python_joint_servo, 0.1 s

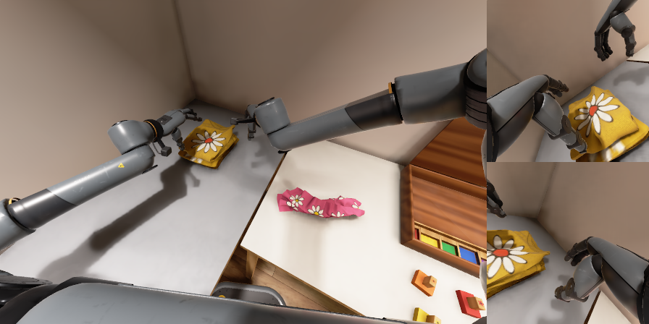R joints 104 41 -118 103 33 -41 120, 638 40 930, 18 17 -97, 97 11 20, 57, tips 16 10 124, 27 83 125, 6 84 125, -16 83 121. L joints 7 71 -26 120 23 -27 46, 596 252 928, 43 -16 -89, -84 30 -46, 96, tips 16 13 122, 29 -106 123, 6 -107 124, -18 -107 121. Torso joints 623. Base. Camera 126 8 1372, 62 7 -78, 11 -99 0
right.servo_j([1.807, 0.722, -2.057, 1.803, 0.576, -0.724, 2.086])
right.gripper.move(0.057)
right.move_thumb(0.016, 0.010, 0.124)
right.move_index(0.027, 0.083, 0.125)
right.move_middle(0.006, 0.084, 0.125)
right.move_ring(-0.016, 0.083, 0.121)
left.servo_j([0.117, 1.231, -0.455, 2.099, 0.410, -0.468, 0.801])
left.gripper.move(0.096)
left.move_thumb(0.016, 0.013, 0.122)
left.move_index(0.029, -0.106, 0.123)
left.move_middle(0.006, -0.107, 0.124)
left.move_ring(-0.018, -0.107, 0.121)
torso.move(0.623)
base.move(0.000, 0.000, 0.000)

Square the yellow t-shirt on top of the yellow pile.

right.servo_j([1.807, 0.722, -2.057, 1.803, 0.576, -0.723, 2.086])
right.gripper.move(0.058)
right.move_index(0.027, 0.084, 0.125)
left.servo_j([0.178, 1.185, -0.492, 2.093, 0.396, -0.520, 0.799])
left.move_thumb(0.017, 0.013, 0.122)
left.move_index(0.029, -0.107, 0.123)
left.move_ring(-0.018, -0.106, 0.121)
